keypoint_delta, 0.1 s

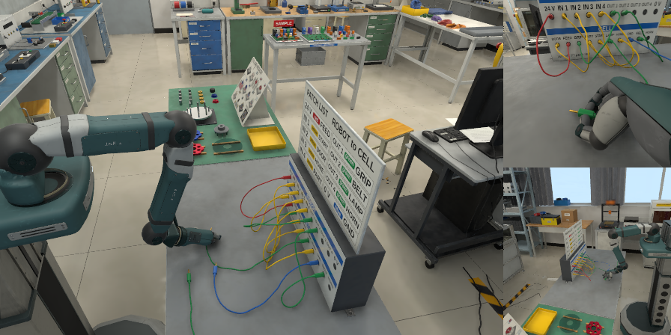R -142 892 814, 18 72 66, 97 -1 -26, 2, tips 18 34 105, 18 58 107, 7 44 63. Base. Camera 889, 1 58 81, 100 -1 0

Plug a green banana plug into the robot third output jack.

R498491497507494504498495505t500510495i501490495m500500500 B500500500
